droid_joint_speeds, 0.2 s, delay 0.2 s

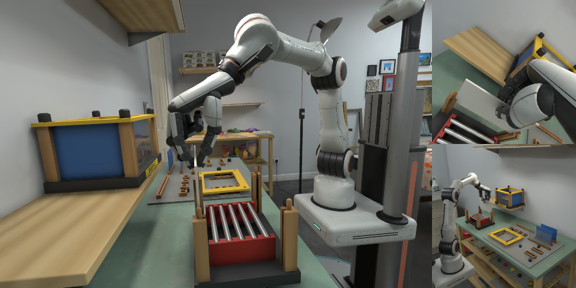R joints -38 12 77 -46 70 25, 615 352 228, 6 1 -100, 100 3 6, 0, tips 20 56 176, 33 76 177, 9 76 177, -14 61 80, -31 59 72. Torso joints 356. Base. Camera 599 813 342, -7 -98 -18, -100 8 -5

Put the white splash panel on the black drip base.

[-0.01, 0.00, 0.06, 0.00, -0.06, 0.06, 1.00, 0.000, 0.000, 0.000, 0.000, 0.000, 0.000, 0.000, 0.000, 0.000, 0.000, 0.000, 0.000, 0.000, 0.000, 0.000, 0.000, 0.000, 0.000, 0.00]
